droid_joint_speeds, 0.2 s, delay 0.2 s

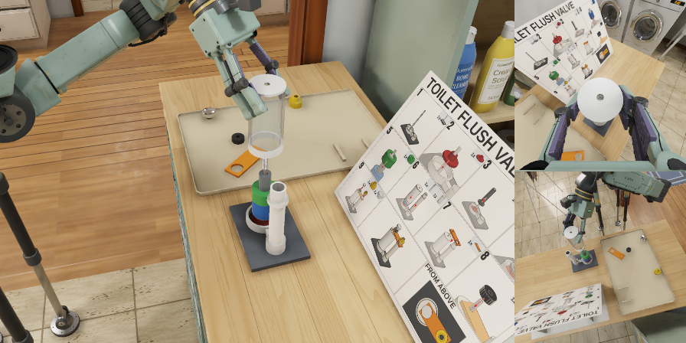R joints -24 105 52 98 87 86 -26, 693 -314 1148, 39 -56 -73, -82 -58 0, 57. Torso joints 580. Base. Camera 513 -931 1565, 19 72 -66, 97 -25 1

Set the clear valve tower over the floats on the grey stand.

[-0.11, -0.22, 0.16, 0.31, 0.17, -0.15, -0.09, 0.58, 0.000, 0.000, 0.000, 0.00]
